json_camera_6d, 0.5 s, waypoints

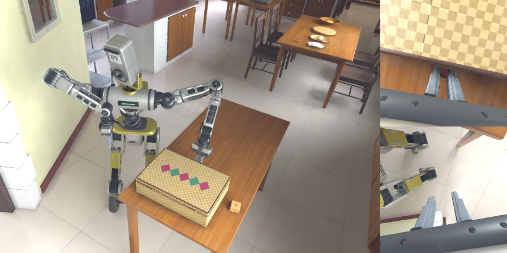R -455 78 1650, -8 80 60, -1 60 -80, 32. L 45 221 1722, -23 91 35, -87 -35 34, 13. Base. Camera 1287, 8 -80 -60
{"right": {"position": [-0.455, 0.078, 1.650], "rotation": [0.997, 0.068, 0.041, -0.008, 0.599, -0.800], "gripper": 0.032}, "left": {"position": [0.045, 0.221, 1.722], "rotation": [-0.431, 0.226, -0.873, -0.873, -0.348, 0.341], "gripper": 0.013}, "base": [0.000, 0.000, 0.000]}

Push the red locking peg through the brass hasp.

{"right": {"position": [-0.455, 0.078, 1.650], "rotation": [0.997, 0.068, 0.041, -0.008, 0.599, -0.800], "gripper": 0.032}, "left": {"position": [0.045, 0.221, 1.722], "rotation": [-0.431, 0.226, -0.874, -0.874, -0.348, 0.340], "gripper": 0.045}, "base": [0.000, 0.000, 0.000]}
